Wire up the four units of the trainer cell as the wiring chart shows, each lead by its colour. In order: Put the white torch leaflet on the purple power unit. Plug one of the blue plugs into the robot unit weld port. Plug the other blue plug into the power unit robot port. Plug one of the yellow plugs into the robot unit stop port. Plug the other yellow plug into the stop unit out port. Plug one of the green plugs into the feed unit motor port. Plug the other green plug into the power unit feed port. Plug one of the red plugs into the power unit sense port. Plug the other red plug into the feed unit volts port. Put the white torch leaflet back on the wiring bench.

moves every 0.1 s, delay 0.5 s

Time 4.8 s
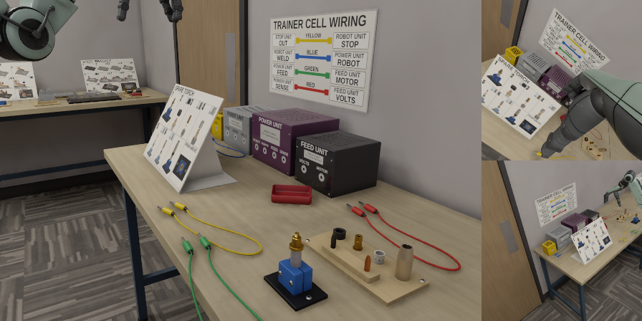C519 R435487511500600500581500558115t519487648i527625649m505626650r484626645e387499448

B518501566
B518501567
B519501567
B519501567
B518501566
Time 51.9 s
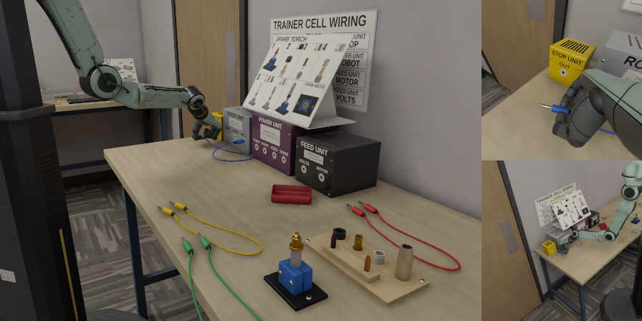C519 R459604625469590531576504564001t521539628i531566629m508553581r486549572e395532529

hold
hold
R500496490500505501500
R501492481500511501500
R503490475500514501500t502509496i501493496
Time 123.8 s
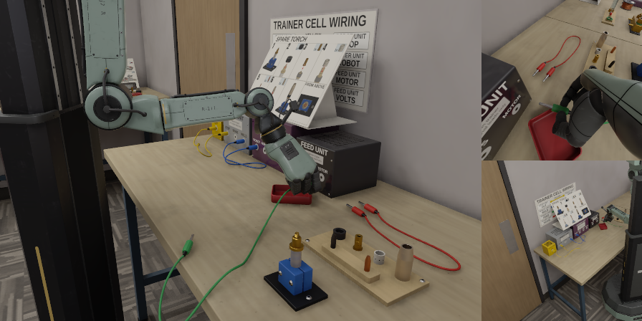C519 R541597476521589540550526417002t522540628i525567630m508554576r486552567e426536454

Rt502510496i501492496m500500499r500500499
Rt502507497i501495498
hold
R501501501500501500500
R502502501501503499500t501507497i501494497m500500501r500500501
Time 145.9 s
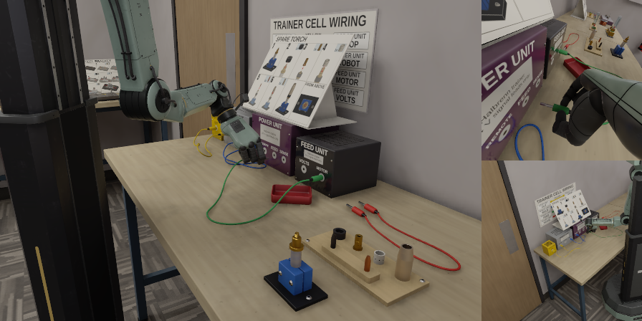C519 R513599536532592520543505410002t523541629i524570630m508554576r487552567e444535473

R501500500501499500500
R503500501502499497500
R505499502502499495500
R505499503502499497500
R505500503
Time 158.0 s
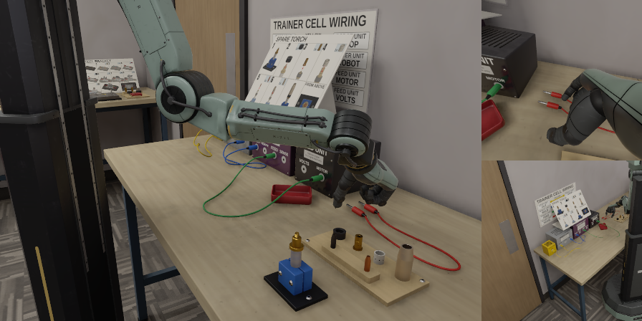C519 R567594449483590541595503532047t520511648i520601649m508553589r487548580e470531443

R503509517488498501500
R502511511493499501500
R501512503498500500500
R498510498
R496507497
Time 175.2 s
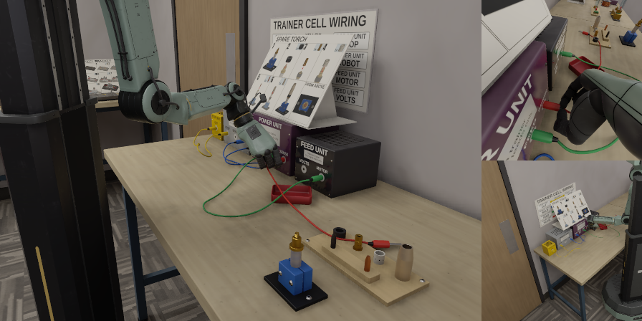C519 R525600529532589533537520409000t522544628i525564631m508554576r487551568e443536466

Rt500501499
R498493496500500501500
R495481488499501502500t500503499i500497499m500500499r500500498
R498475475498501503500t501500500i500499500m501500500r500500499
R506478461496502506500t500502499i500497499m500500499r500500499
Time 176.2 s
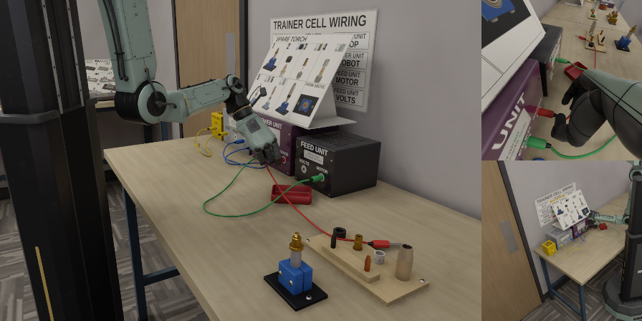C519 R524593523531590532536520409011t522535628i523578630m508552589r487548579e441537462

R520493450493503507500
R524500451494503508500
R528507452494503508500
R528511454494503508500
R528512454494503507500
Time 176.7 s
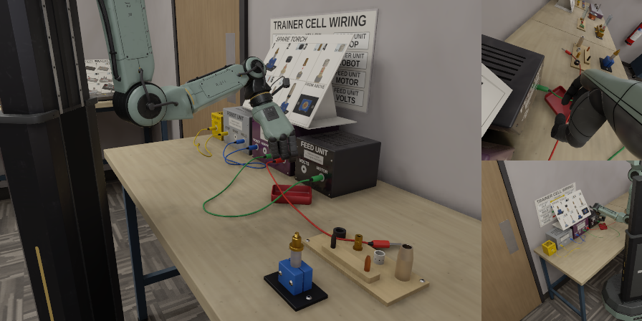C519 R533582494516596521529515405011t522535629i523578631m508552590r487548579e442537460

R528512453495502507500
R528513453495502507500
R528513453495502507500
R527512453495501507500
R527512453495501507500
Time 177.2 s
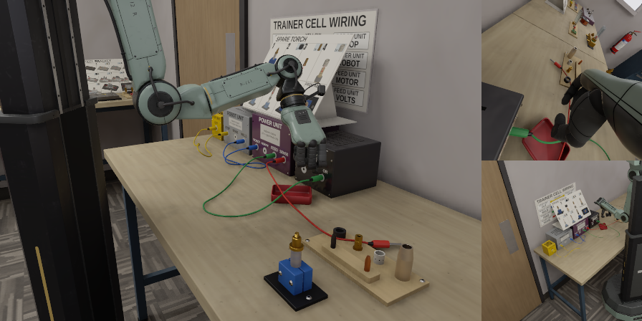C519 R545584470503599512523511403012t522535629i523578631m508552590r487548579e452536462

R526512452495502507500
R524511455496501506500
R520511461497501505500
R513508473497501503500
R506503488498500501500
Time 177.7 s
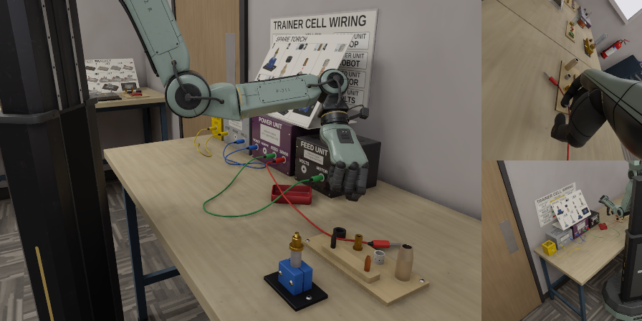C519 R561591442487599503518505402012t522535629i523578631m508552590r487548579e476529460

hold
hold
R499500500
R501506498
R503516497
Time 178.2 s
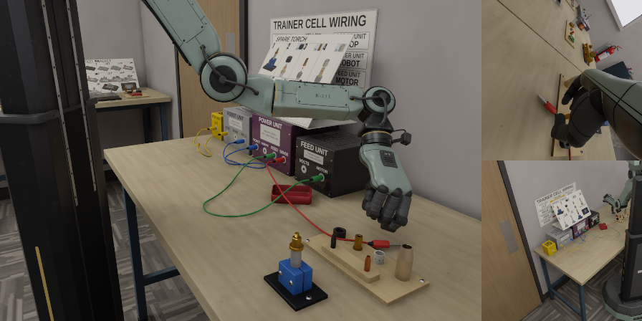C519 R571597422477597499516502401012t522535629i523578631m508552590r487548579e492521455

R503521496500500499500
R502521497
R500518498
R500513499
R500508500
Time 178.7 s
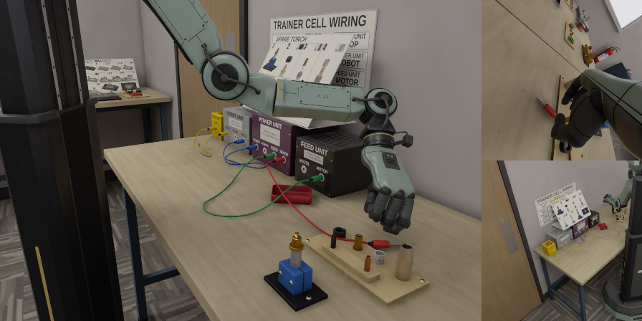C519 R571598421477597498516502401012t522535629i523578631m508552590r487548579e492521455

R500505500
R500503500
hold
hold
Rt500504500i500497501
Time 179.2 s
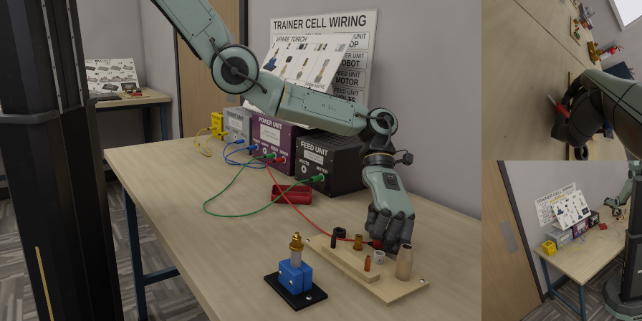C519 R572609420478597498516502401012t522535629i523578631m508552590r487548579e497517454

R499502500t500505500i500496501
Ri500496501
R499503501i500496501
Rt500501500i501496501
Rt500501500i501496501
Rt500500499i500498500
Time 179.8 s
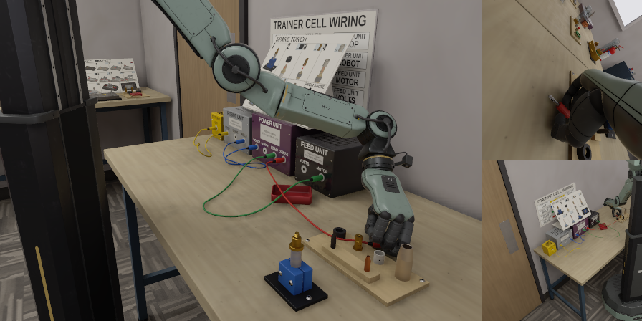C519 R572609420478598498516501401010t522535629i523578630m508552590r487548579e498517454

R499502501t501507496i501493497m500500497r500500497
R499499501t502513493i502488494m500499496r500500496
R499494501t502514492i502487493m500500496
R498488501t502514494i502488494m500500496r500500497
R496484501t501510497i501492497m500500496r500500497
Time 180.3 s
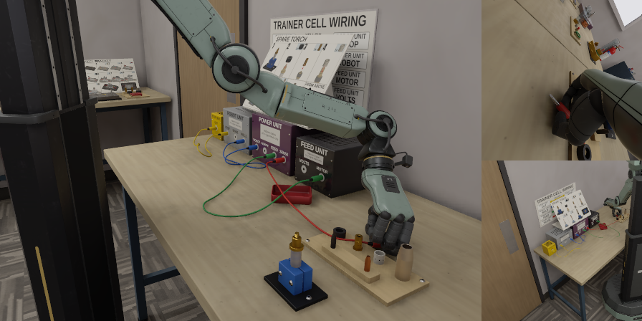C519 R572609420478598498516501401004t522539629i525572630m508552590r487548579e497517454

R495481501t501507498i501494498m500500496r500500497
R494480503t502509496i502492496m500500496r500501497
R493478505t502511495i502490495m500500496r500501497
R492480506t502512494i502488494m500500496r500501497
R494488504t502514493i502487493m500501497r500501497
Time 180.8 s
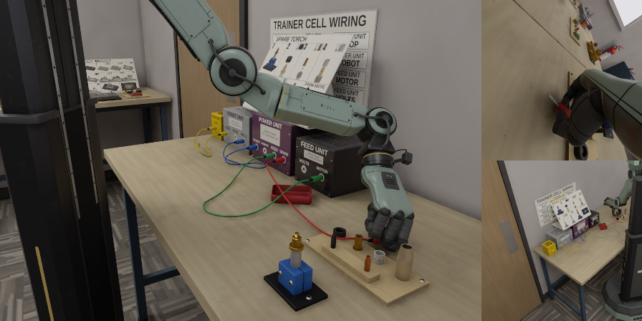C519 R572607420478598498516501401001t522541627i524570629m508552585r487548575e495519454

Rt503516492i503486493
Rt502514493i502488494m500502498r500501498
R501500500t502509496i501492496r500502498
Rt502506498i499495498
hold
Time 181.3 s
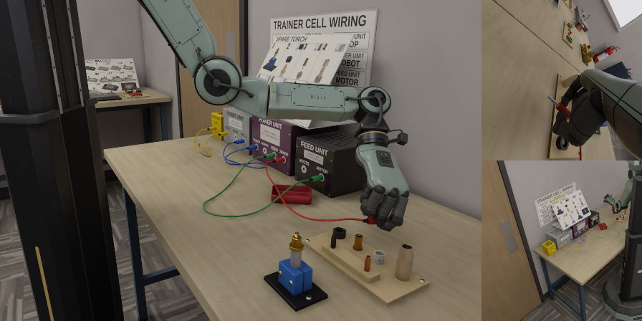C519 R568595422479598498516501401001t522541628i524569630m508552577r487550570e486524455

Rt502507497
Ri501494497r500500501
R501501501
R502502511500498500500
R504503524500497500500
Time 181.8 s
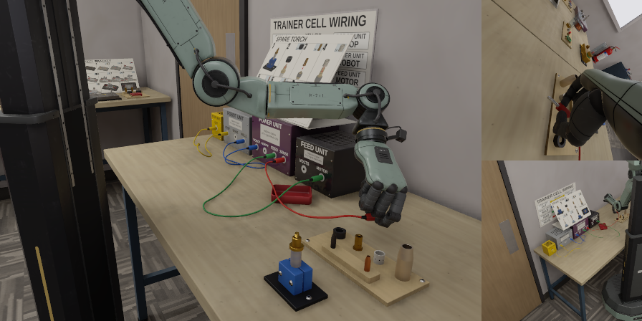C519 R568594422478598498516501401002t522541629i524570630m508554575r487552567e486524455

R505505533500497500500
R507507539500497501500
R507510541501496501500
R507513539501497500500i501493497
R505517531500498500500t502509496i502492496m500500501
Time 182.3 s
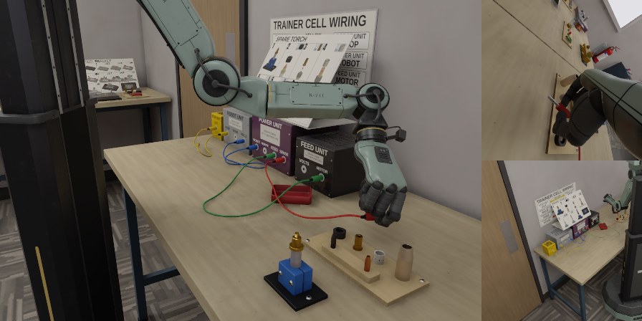C519 R568595426478598498518501402003t522540629i524570630m508555575r487552567e487524457

R504518522t502511495i502490495
R502517512t502513494i502489494
R501514504t502514493i502487493
R500510500t503516492i503486492
R500507499
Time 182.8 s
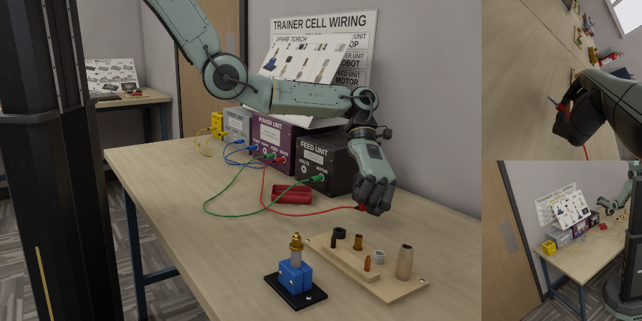C519 R571600445477597496523502403003t522540629i524570630m508554575r487552567e490521464

R500504500i502486493m500500499
R500501500t503511495i500490495r500500499
Rt503509497i500492497
Rt502508497i501493497
Rt502507497i501494497
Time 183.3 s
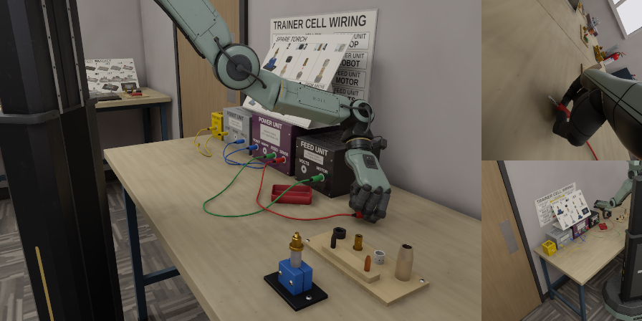C519 R572609451477597496524501403001t522541628i526569630m508555576r487552567e497517468

Rt500503499i500497499
Rt500500499i501500500
Ri500501500
Rt500500499
Ri499502500
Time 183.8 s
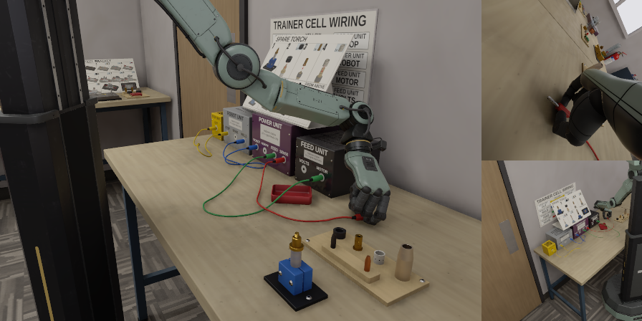C519 R572609451477597496524501403002t522541629i525569630m508554575r487552567e497517468

Rt501498499i500503500
Rt501494500i499509501m500499504r500499503
Rt500493500i498510501m500498508r500497507
Rt500497500i498509501m500498509r500497508
Rt500501500i498506501m500499508r500498508
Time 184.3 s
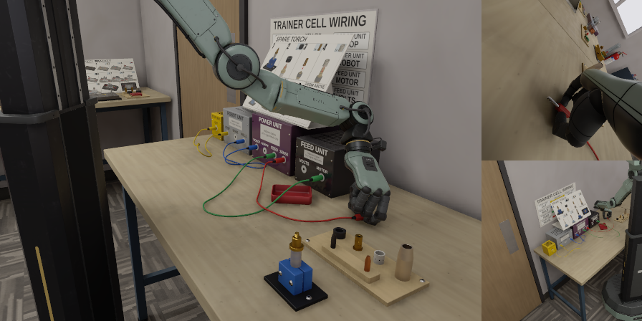C519 R572609451477597496524502403005t522539629i525570630m508554575r487552567e496517468

Rm500500506r500499506
hold
Ri499501501m500500502r500500502
Ri499500502m500500501
R500501500501500499500
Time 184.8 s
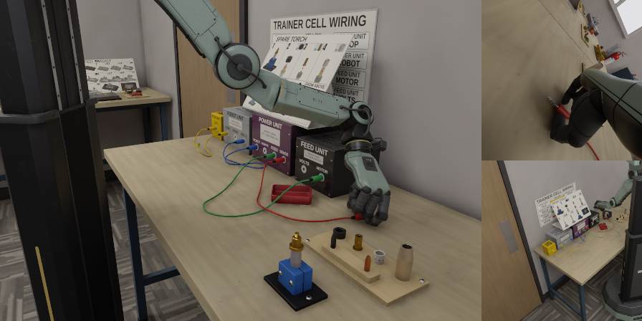C519 R572609451477597496524502403014t522532628i524579630m508552583r487549573e497517468

R499500500502501494500
R498500500503501489500i499499501
R497500500504501486500
R496499500504502483500i500498500
R496499500504502481500
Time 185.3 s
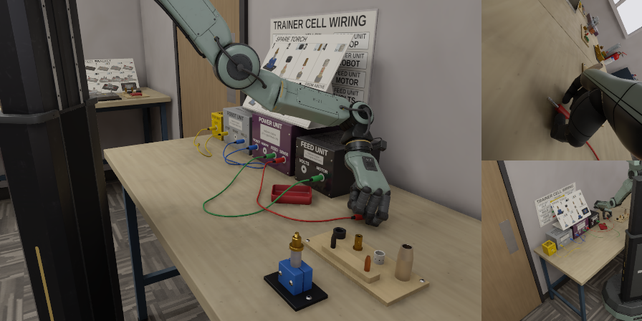C519 R572609451478598496524502403013t523534628i523581631m508552589r487548579e496517468

R496500500504502481500i500499499
R497501500505502482500i500499499
R497502500505502482500
R497503500504502483500
R497504500503501485500
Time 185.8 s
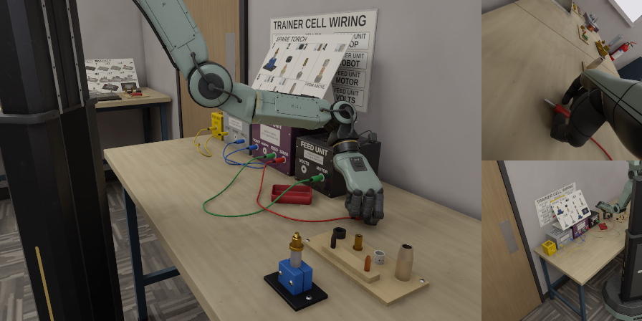C519 R572608452506600503522502402012t523534628i523580632m508552589r487548579e476529464

R498504500502501489500
R499504500501501494500
R500504500501500497500
R500504500
hold
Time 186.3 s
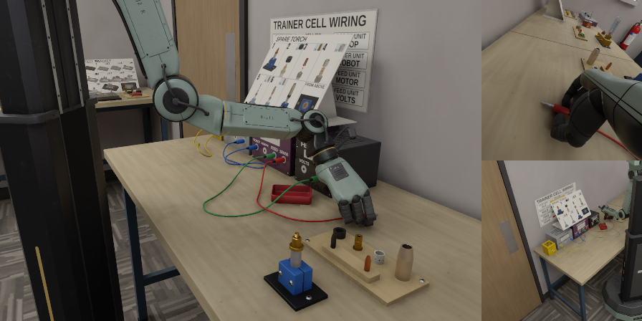C519 R572609452535593510519504402012t523534628i523579631m508552589r487548579e462534461

hold
Rt500502500i500498501
R500504501t499504500i500496501
hold
Rt500503500i500496501
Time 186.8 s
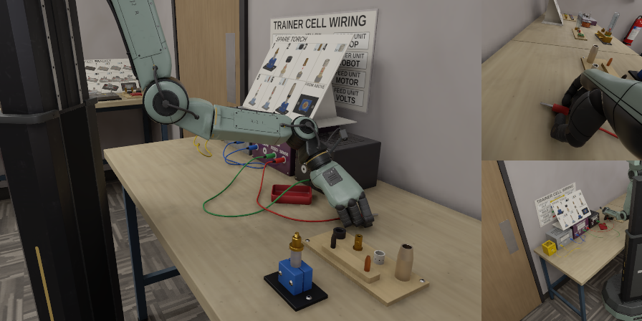C519 R572609452543589512519503402011t523535628i523578630m508552589r487548579e457535460

Ri500496501
Rt500502500i500496501
R500503501t500502500i500496501
R500502501t500498500i500500501
R500495501t501504498i501495498m500500499r500500499
R498488502t501510494i502490494m500500496r500500496
R493486504t501513494i502488493
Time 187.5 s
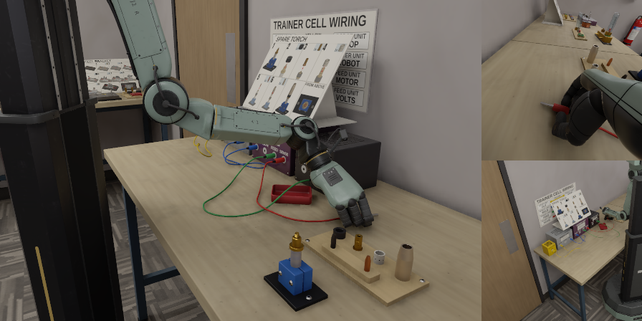C519 R572609452543589512519503402004t522539628i524573630m508552589r487548579e457535460

R488489506t501507497i501493496m500500496r500500496
R492494505500499500500t501509497i502491496m500500496r500500497
R498498502t501511496i502489496m500500496r500500497
Rt501510496i502490496m500500496r500501497
Rt501506498i501494498m500500496r500501497
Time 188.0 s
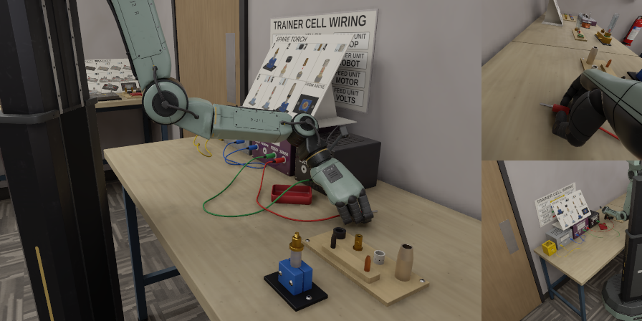C519 R572607452543590512519504402001t522540627i524570630m508552587r487548578e456535460

Ri501494497m500500496r500501497
Rm500501497r500501497
R493495503499500500500m500501498
R482487509498499500500
R472479515499498500500m500501499r500502499
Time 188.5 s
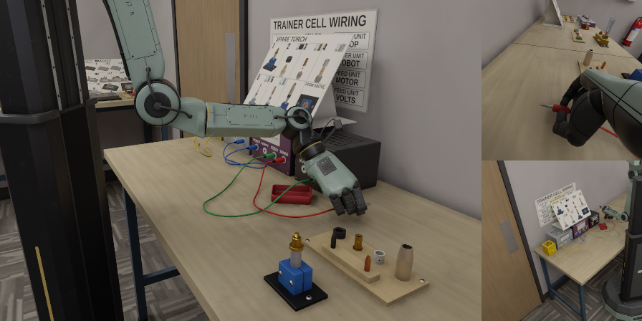C519 R569604454543590512520504402001t522541628i525569630m508552580r487549572e452536460

R465474519499497500500t501508497i501492496
R461473521499497500500t501509496i501491495
R461474522500496500500t502511495i502489494
R464479526500496501500t502513494i502488493
R467487532500495502500t502514493i503487492
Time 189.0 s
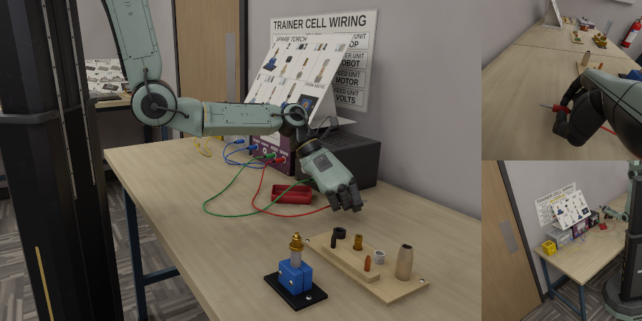C519 R563600457542590511521502402002t522541628i525570631m508553576r487550568e444537459

R473499538500494502500t502515493i503486492
R481511543501494502500t502516493i503484492
R487520545501494502500t502516492
R491523546501494502500
R495523543501494502500
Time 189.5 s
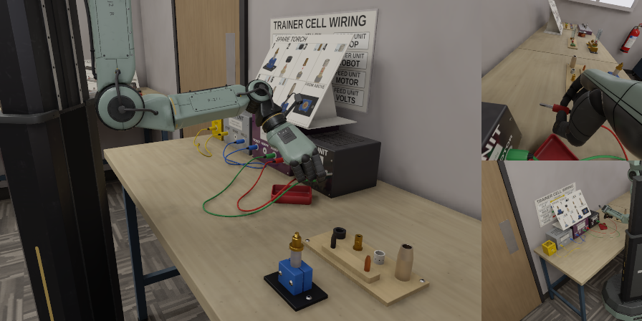C519 R544587468542590512526501404001t522541628i524569630m508554576r487552567e430537454

R499521537501495502500
R500514526502497502500
R500506512
R500501502501499501500
R500500499t503515492i500487492
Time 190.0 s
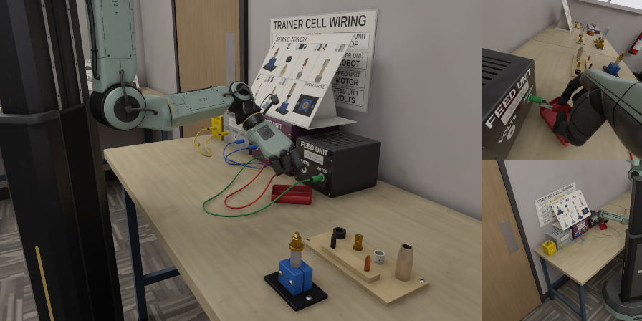C519 R534593491538591516536501407001t522541629i527569631m508554576r487552567e432537452

Rt503511495i499491495m500500499r500500499
Rt502508497i498493497
R501500502500505500500
R502499504500510500500t502508496
R503498504500508500500i501493496m500500501r500500501
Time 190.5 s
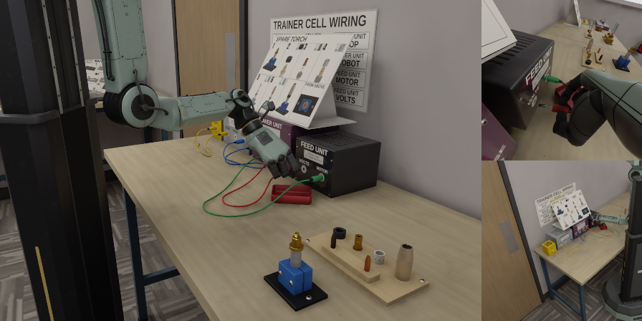C519 R533599502536591519541503409001t522541629i527569631m508554576r487552567e437537457

R504500503
R506500503500501500500
R506499503
hold
R502500501
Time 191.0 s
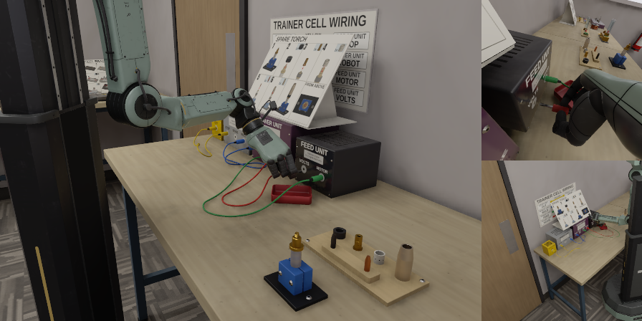C519 R534599503537591516533504406002t523541629i524569631m508554575r487552567e440537460

Rt502510496i502490495
Rt502512495i502489494
Rt502514494i503486493
R497499498t502515492i503485491
R491500495t503516492i503484491
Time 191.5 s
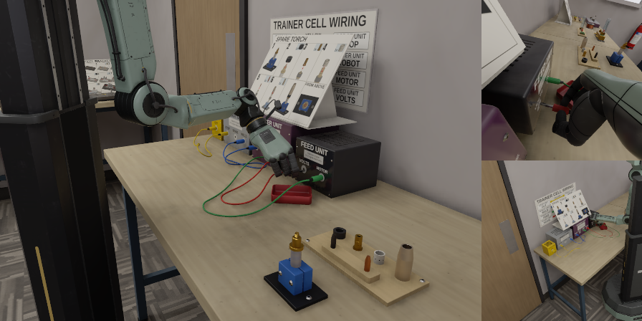C519 R536599504537591515531503405002t523541628i524570631m508554576r487552567e442537462

R491501496t502513494i502487493
R496500498t502509496i502491495m500500499r500500499
Rt501507497i501493496
hold
hold
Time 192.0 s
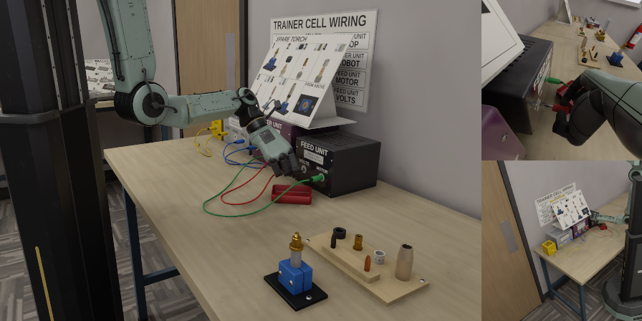C519 R535599504538591516531503405001t523542628i525569631m508554576r487552567e441537461

R501499501500495500500
R503498501500489500500
R504499501500491500500
R505500502m500500501r500500501
R506500504
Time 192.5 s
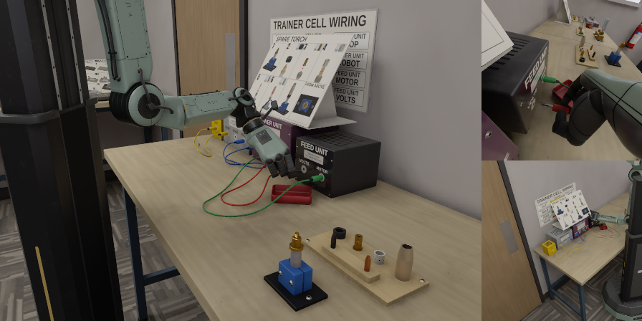C519 R533599503537591516531503405001t523541628i524570631m508554575r487552567e440537460

R506500504
hold
R501500500
hold
hold
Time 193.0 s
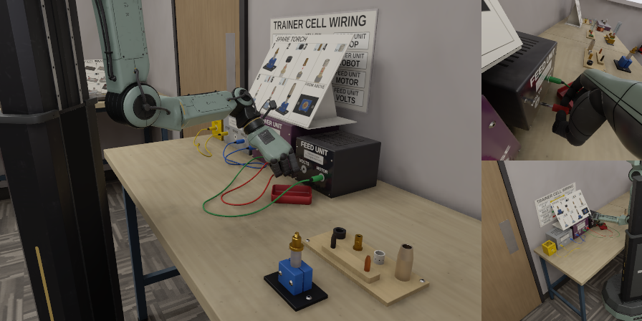C519 R535599504535591520541503409001t523541628i524570631m508554575r487552567e439537459

hold
R502500501
R505500502
R506500503
R506500503
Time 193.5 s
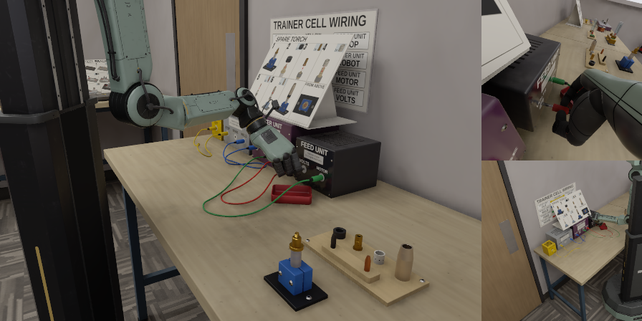C519 R537599505535591520541503409001t523541628i524570631m508554576r487552567e440537459

R506499504i502491495
R507499505t502509496i502489494
R508500505t502511495i503488493
R508500505t502513495i503487493
R509499505t503514494i503485492
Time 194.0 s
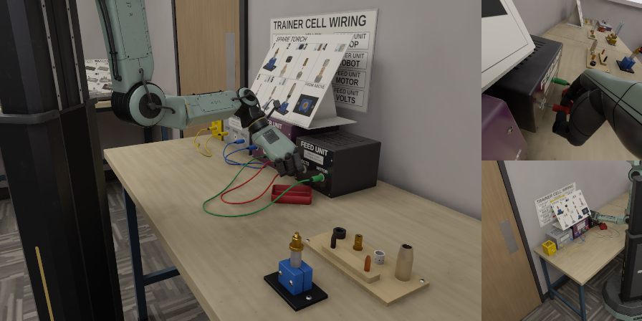C519 R538599505535591519541503409001t523541628i524570631m508554576r487552567e441537461

R510499506t504515493i502484491
R511500507
R512500507
R511500506
R509500505
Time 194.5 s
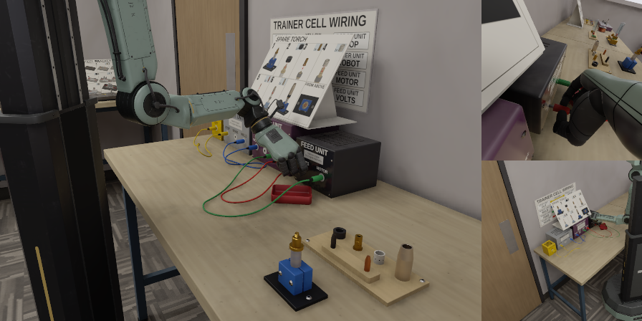C519 R540599507535592519541503409001t521542628i526570630m508554576r487552567e443537463

R506500504
hold
hold
R501500501
R497500499
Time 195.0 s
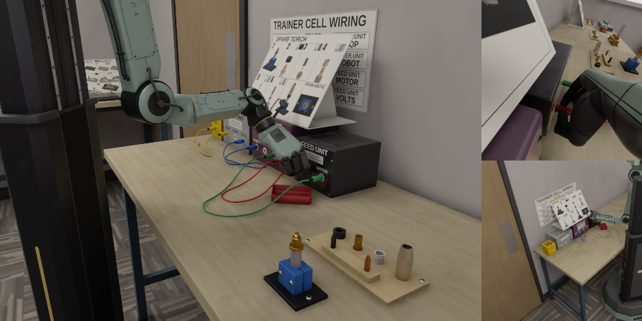C519 R543599508536591519541503409001t520542628i524569630m508554576r487552567e445536465

R497500498
hold
hold
R499500500t502508497i501492496
R500500500t499500500i500499500
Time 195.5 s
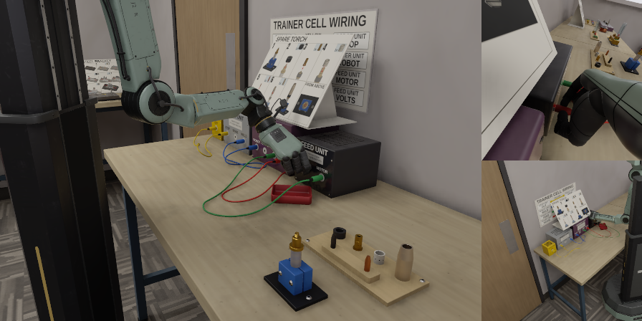C519 R543599508536591520541503409001t521542628i525569630m508554576r487552567e445536464

Rt500499500i500501500
hold
R499501500t501499500
R497501499i500501500
R492501496t500495500i499505499m500500501r500500501
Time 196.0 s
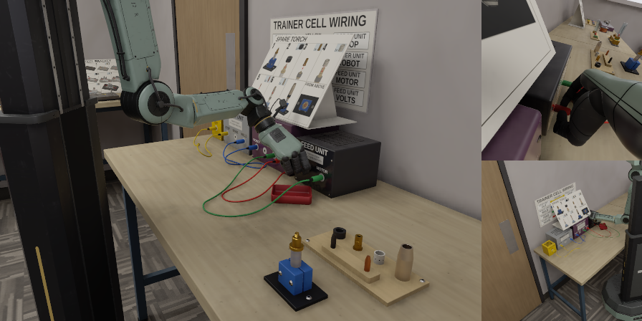C519 R543599508535591520541503409001t521542628i524569630m508554576r487552567e445536464

R487502493t500493501i499508499m500499506r500498505
R488502493t501495500m500500507r500499506
R492501495t501499500i500502500m500500507r500499506
R496501498t501501500i500499501m500500507r500499506
R499501500m500499506r500498505
Rm500499504r500498504
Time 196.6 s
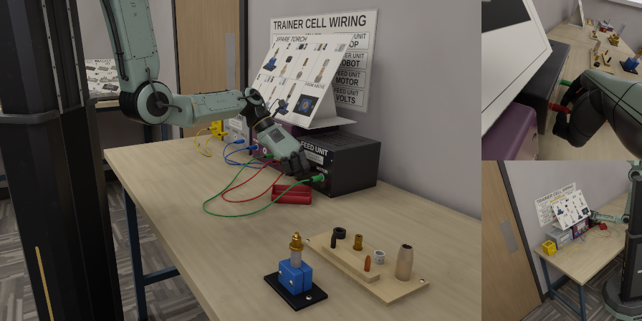C519 R541599507535591519541503409006t521538628i524573630m508554576r487552568e443537463

hold
R499498499m500500501
R494487496
R489475493501500499500
R487466489504499496500
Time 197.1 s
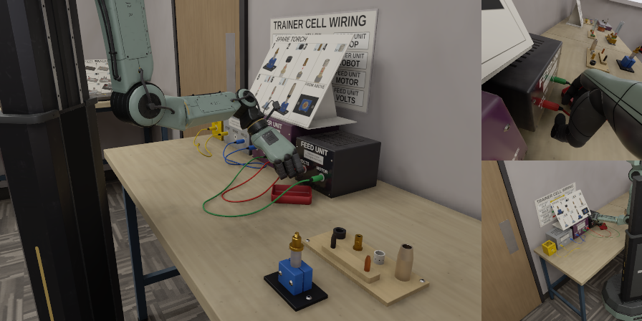C519 R537600505536591519541503409012t522535629i523578631m508553587r487549577e440537460

R485462486506500493500
R486464486506500493500
R489471489506500495500
R495484494503500497500
hold
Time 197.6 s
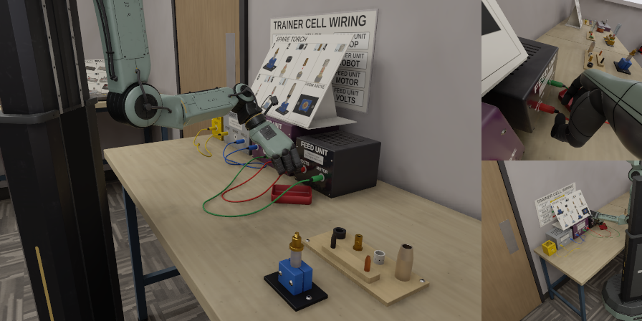C519 R535594504536591520541504409011t522535629i523578631m508553589r487548579e438537457

hold
R500500500
B500500500
B494500498
B483500494
